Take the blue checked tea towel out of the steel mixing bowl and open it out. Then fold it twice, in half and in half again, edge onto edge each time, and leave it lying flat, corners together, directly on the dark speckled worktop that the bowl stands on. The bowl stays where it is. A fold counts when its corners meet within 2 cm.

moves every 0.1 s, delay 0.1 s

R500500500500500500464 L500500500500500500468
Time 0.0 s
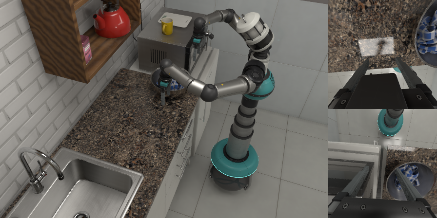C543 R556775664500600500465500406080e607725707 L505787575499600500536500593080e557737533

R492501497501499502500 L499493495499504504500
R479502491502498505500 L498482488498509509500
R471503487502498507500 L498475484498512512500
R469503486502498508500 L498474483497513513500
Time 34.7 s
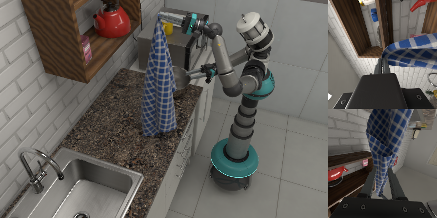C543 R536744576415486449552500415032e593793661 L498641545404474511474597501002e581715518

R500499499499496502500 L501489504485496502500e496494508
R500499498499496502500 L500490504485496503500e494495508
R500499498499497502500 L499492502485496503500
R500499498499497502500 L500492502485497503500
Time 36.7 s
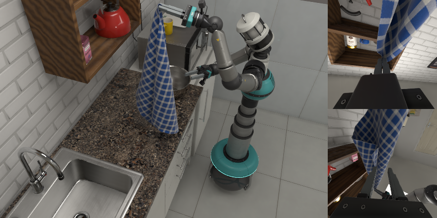C543 R536742572431470434570500428032e596796666 L498635551405477523471528408002e580709523

R500499499499497502500 L500506502490501501500
R500499498499497502500 L500507502490501501500
R499499498498497501500 L500508503491501501500
R499499499498497501500 L500507503491501501500
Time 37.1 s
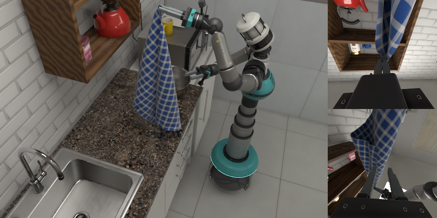C543 R535742572435467431573500431032e597796667 L498638552406480527470513405002e580711522

R501499499499497501500 L500504501
R500500500 L500502500
R500500500500500500500
hold
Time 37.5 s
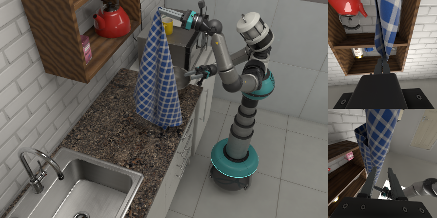C543 R535742571438465430575500434032e597796667 L498640552406481529469507405002e580711521

hold
hold
hold
hold
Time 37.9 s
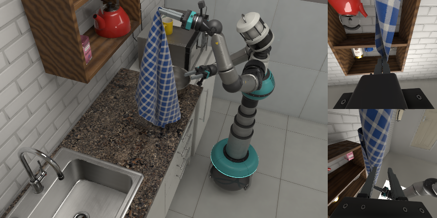C543 R535742571438465430575500433032e597796667 L498640552406481529469507405002e580711521

hold
hold
hold
hold
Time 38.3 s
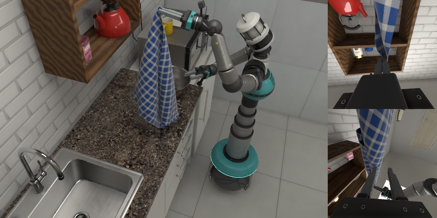C543 R535742571438465430575500433032e597796667 L498640552406481529469507405002e580711521

hold
hold
hold
hold
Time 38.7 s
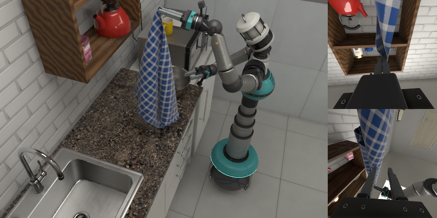C543 R535742571438465430575500433032e597796667 L498640552406481529469507405002e580711521

hold
hold
hold
hold
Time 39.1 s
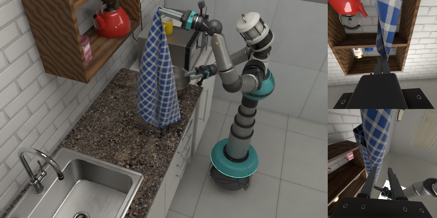C543 R535742571438465430575500433032e597796667 L498639552406481529469507405002e580711521

hold
hold
hold
hold
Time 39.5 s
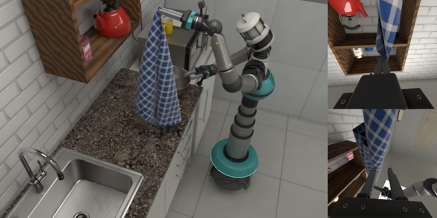C543 R535742571438465430575500433032e597796667 L498640552406481529469507405002e580711521

hold
hold
hold
hold
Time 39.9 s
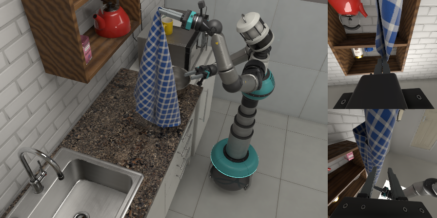C543 R535742571438465430575500433032e597796667 L498640552406481529469507405002e580711521

hold
hold
hold
hold
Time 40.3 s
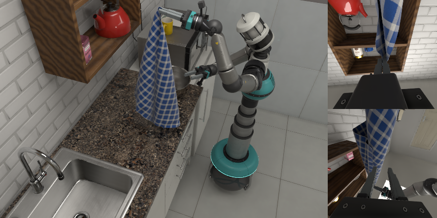C543 R535742571438465430575500433032e597796667 L498640552406481529469507405002e580711521

hold
hold
hold
hold
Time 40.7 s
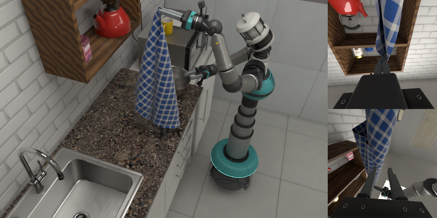C543 R535742571438465430575500433032e597796667 L498640552406481529469507405002e580711521

hold
hold
hold
hold
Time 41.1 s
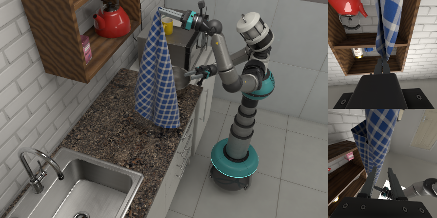C543 R535742571438465430575500433032e597796667 L498640552406481529469507405002e580711521

hold
hold
hold
hold
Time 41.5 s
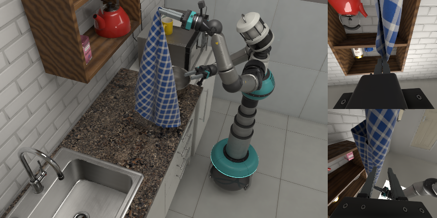C543 R535742571438465430575500433032e597796667 L498640552406481529469507405002e580711521

hold
hold
hold
hold
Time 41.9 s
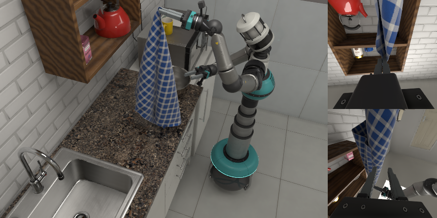C543 R535742571438465430575500433032e597796667 L498640552406481529469507405002e580711521

hold
hold
hold
hold
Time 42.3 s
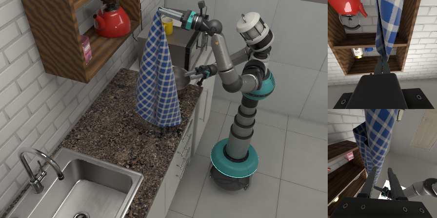C543 R535742571438465430575500433032e597796667 L498640552406481529469507405002e580711521

hold
hold
hold
hold
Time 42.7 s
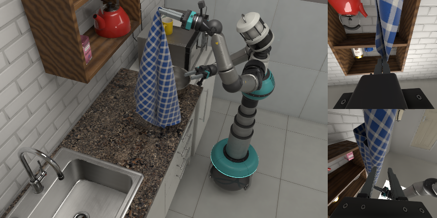C543 R535742571438465430575500433032e597796667 L498640552406481529469507405002e580711521

hold
hold
hold
hold
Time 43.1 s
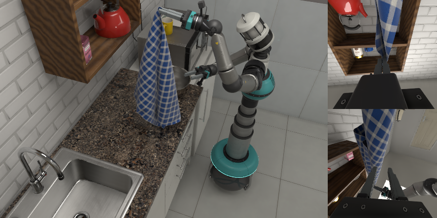C543 R535742571438465430575500433032e597796667 L498640552406481529469507405002e580711521

hold
hold
hold
hold
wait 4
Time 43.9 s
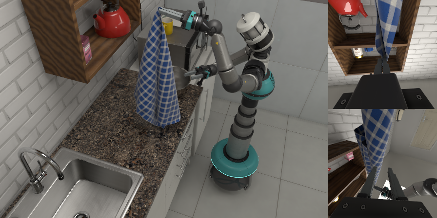C543 R535742571438465430575500433032e597796667 L498640552406481529469507405002e580711521

hold
hold
hold
hold
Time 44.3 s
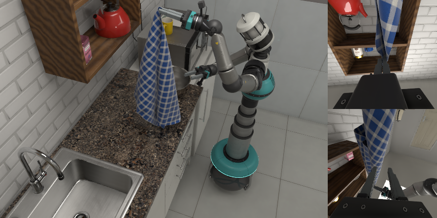C543 R535742571438465430575500433032e597796667 L498640552406481529469507405002e580711521

hold
hold
hold
hold
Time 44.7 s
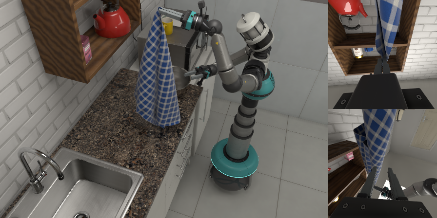C543 R535742571438465430575500433032e597796667 L498640552406481529469507405002e580711521

hold
hold
hold
hold
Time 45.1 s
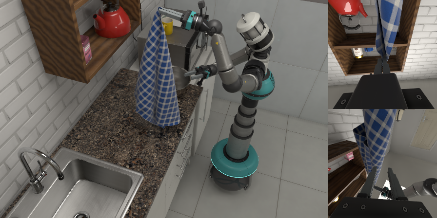C543 R535742571438465430575500433032e597796667 L498640552406481529469507405002e580711521

hold
hold
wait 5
Re497496504
Re493489509
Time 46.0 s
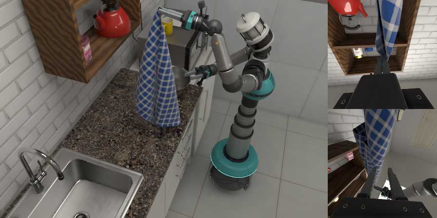C543 R535742571438465430575500433032e596795668 L498640552406481529469507405002e580711521

Re491485512
Re491483512
R500500500e490481512
Re490478512
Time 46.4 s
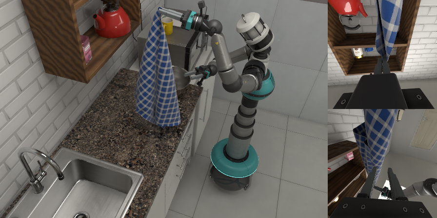C543 R535742571438465430575500433032e592788673 L498639552406481529469507405002e580711521

R497501500500502501500e491481508
R490503499502509503500
R483506497504515505500
R480507495504517506500
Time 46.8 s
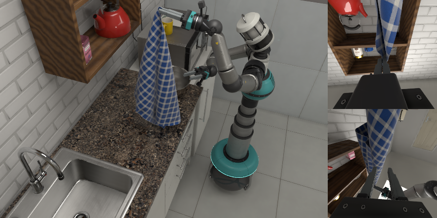C543 R531743571431464437566505425032e589784671 L498639552406481529469507405002e580711521

R480507496504518506500
R481507497504518506500e499505472
R481507497504518506500e497500473
R481507497504518506500e497498473
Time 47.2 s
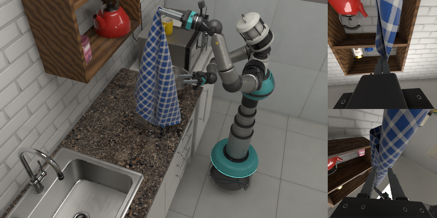C543 R524746569421461452546514412032e589786659 L498639552406481529469507405002e580711521

R481507498504518506500e498498471
R481507498504518506500e499498469 L500499500499500500500
R484505498503516505500e498494473
R491503498e498494485
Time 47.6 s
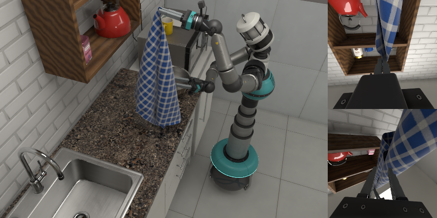C543 R514749568415455474517523404032e588785647 L498639552406481529470507405002e580711522

hold
R500501501500501500500
L500500501
hold
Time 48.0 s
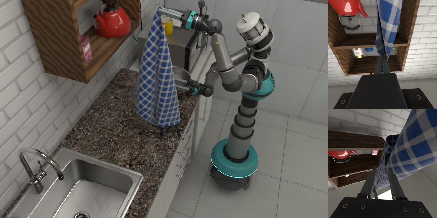C543 R514749568414454476514523404032e588784645 L498639552406481529470507405002e580711522

hold
hold
hold
hold
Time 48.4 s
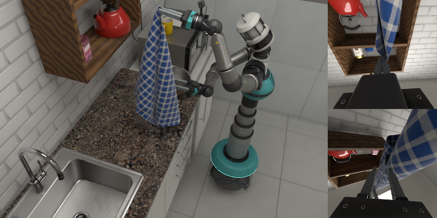C543 R514749568414454476514523404032e588784645 L498639552406481529470507405002e580711522

L500500500
hold
hold
hold
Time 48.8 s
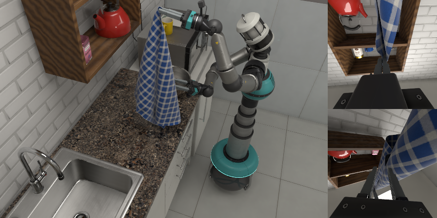C543 R514749568414454476514523404032e588784645 L498639552406481529470507405002e580711522

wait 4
R499499500500499499500
R491496500500497498500
R483493500501496498500
R480492499501496498500
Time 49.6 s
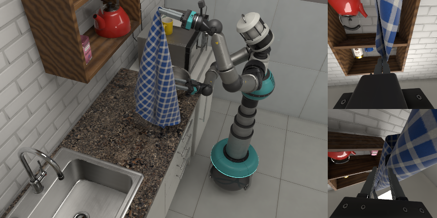C543 R510747568414456473518524405032e586782646 L498639552406481529470507405002e580711522

R482492497500496498500
R484491495500496498500
R485492495501496498500
R491495497
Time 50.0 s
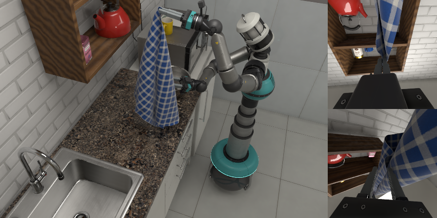C543 R503744566415459468524524406032e584777645 L498639552406481529470507405002e580711522

hold
R500500500
R500500501500500500468
hold
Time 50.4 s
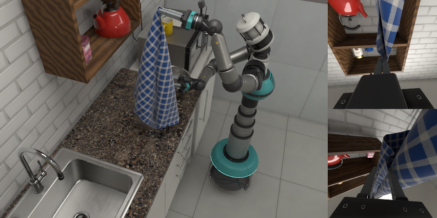C543 R502744566415459467525524406031e584777645 L498639552406481529470507405002e580711522

R500500500
hold
hold
hold
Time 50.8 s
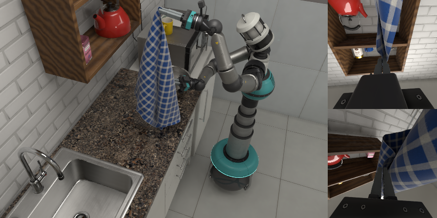C543 R502744566415459467525524406002e584777645 L498639552406481529470507405002e580711522

hold
hold
hold
hold
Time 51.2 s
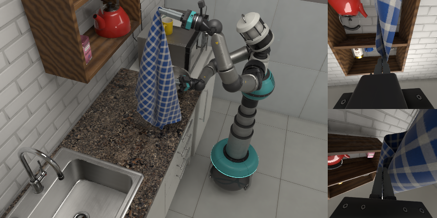C543 R502744566415459467525524406002e584777645 L498639552406481529470507405002e580711522

hold
hold
hold
hold
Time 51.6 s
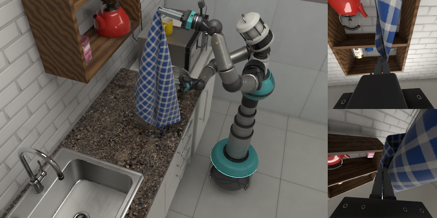C543 R502744566415459467525524406002e584777645 L498639552406481529470507405002e580711522

hold
hold
hold
hold
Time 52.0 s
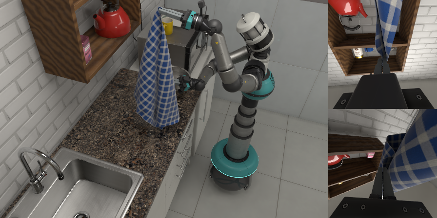C543 R502744566415459467525524406002e584777645 L498639552406481529470507405002e580711522

hold
hold
hold
hold
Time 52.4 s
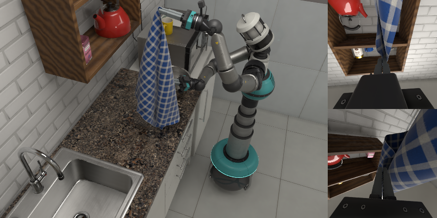C543 R502744566415459467525524406002e584777645 L498639552406481529470507405002e580711522

hold
hold
hold
hold
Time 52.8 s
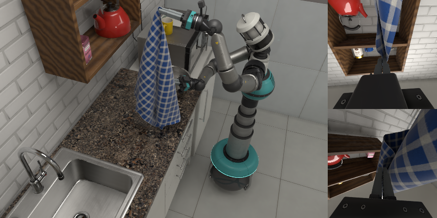C543 R502744566415459467525524406002e584777645 L498639552406481529470507405002e580711522

hold
hold
R510480506502498500500e495491517 L499499488506499498500
R520461513505495501500e490481531 L498498476512497497500
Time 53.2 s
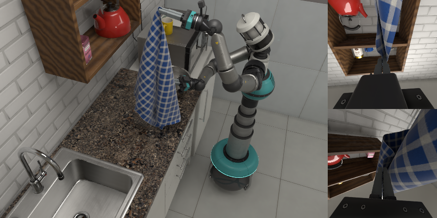C543 R503740567415459466526525407002e583776647 L497639550406481527470510405002e580711522

R524453516506494501500e491476537 L499498471513496497500
R523453515506494502500e493472534 L498499471513496496500
R523454512506494502500e494465530 L498500468514497496500
R522455510507495502500e496460527 L500501468515497497500e500503498
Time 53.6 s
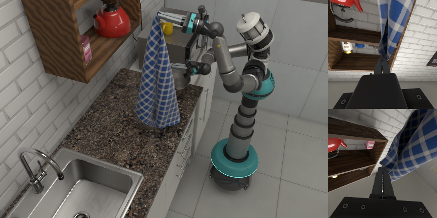C543 R514720573420461455533534412002e580763662 L497639537404482519476531408002e581711520

R522455508511498505500e498453523 L502503466518497497500
R521456505515500508500e502448521 L503506465521498496500
R521456502517502509500 L505507463522498497500e501508492
R521457500518502509500 L506508461522498497500e500510493
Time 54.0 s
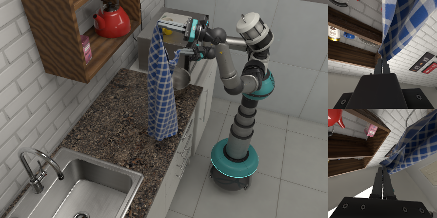C543 R523701576424464447529554421002e581741672 L498641522402482510481558421002e582714518

R520458500518502509500 L505510461522498497500
R519457501518502509500 L506510462522499497500
R519459500518502509500 L507511463522499497500
R519462499517502510500 L507512464521498497500
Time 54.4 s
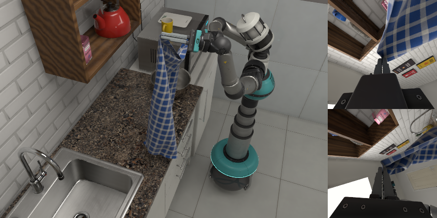C543 R532683576427469440518577438002e589717676 L501646505401484503485581444002e583717515

R518465498517501512500e529457505 L507514466520498497500
R516467498517499513500 L508516468520499498500
R516469496517498514500 L509517471519499498500e500511494
R515472495517498514500 L509518472518499498500e500511495
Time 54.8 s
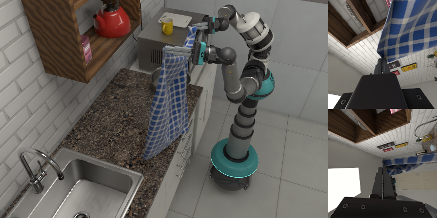C543 R539669574433471432501592460002e601701678 L505652491401487497489595470002e584721512

R514476496516499513500 L508517474517499498500
R514480496514498512500 L509515475517499499500
R513487495511497509500 L509511480514499499500
R510494496508496505500 L506508484511499500500
